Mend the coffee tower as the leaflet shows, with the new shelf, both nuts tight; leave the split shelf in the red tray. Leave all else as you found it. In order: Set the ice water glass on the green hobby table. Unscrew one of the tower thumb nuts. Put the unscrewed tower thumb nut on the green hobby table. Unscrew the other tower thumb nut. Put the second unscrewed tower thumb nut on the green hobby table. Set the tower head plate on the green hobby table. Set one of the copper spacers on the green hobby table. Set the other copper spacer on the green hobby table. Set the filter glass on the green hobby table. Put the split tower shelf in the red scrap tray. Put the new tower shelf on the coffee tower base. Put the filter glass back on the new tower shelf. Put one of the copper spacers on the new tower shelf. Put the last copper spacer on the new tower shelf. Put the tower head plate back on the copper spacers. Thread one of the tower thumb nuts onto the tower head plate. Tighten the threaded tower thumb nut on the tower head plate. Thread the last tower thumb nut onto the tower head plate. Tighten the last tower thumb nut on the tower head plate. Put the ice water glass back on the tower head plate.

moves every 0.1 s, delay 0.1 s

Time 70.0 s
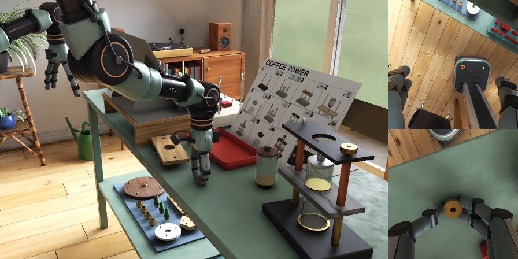C521 R506626493501600500478501598020t500479644i512516646m488515646e455535438 L394584561498600500577501437126t500575645i512426647m488426647e343539502

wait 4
R500499499
hold
hold
hold
Rt500506498i500495498m500496499
R500498500t500499500i500499500m500499500
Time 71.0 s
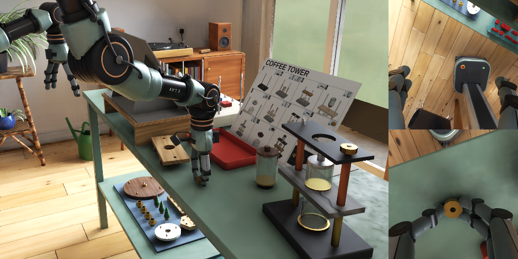C521 R506626492501600500478501598020t500479644i512516646m488515646e456535438 L394584561498600500577501437126t500575645i512426647m488426647e343539502

Rt500499500i500501500m500502500
Rt500498500i500503500m500503500
Rt500497500i500504500m500504500
Rt500492500i500511500m500512500
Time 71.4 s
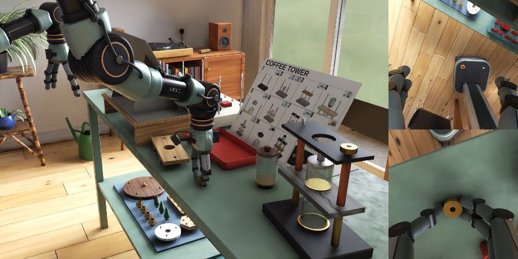C521 R506626493501600500478501598025t500476645i512519646m488517646e456535438 L394584561498600500577501437126t500575645i512426647m488426647e343539502

Rt500490500i500512500m500514500
Rt500494500
Ri500505500
R499498499
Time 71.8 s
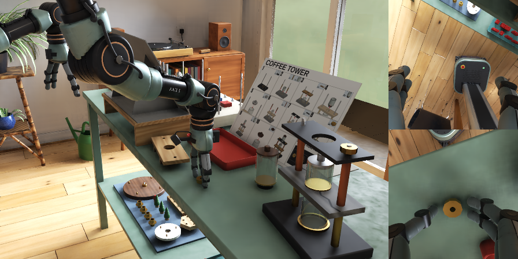C521 R506626493501600500478501598046t500467645i512530646m488530646e456535438 L394584561498600500577501437126t500575645i512426647m488426647e343539502

R499492499500503500500
R499485499500506500500
R501476496500509500500
R504467493500512500500t500499500i500502500m500501500
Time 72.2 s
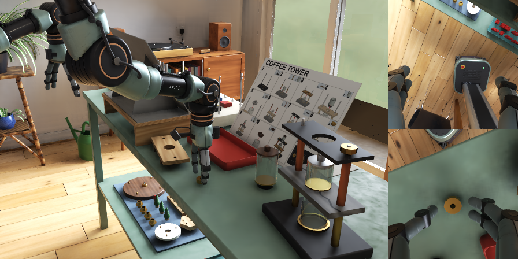C521 R506622492501600500484501599047t500467645i512531646m488532646e455536436 L394584561498600500577501437126t500575645i512426647m488426647e343539502

R509463489500515500500
R515462487500517500500t500498500m500502500
R517461485499519500500
R517461484499519500500i500501500
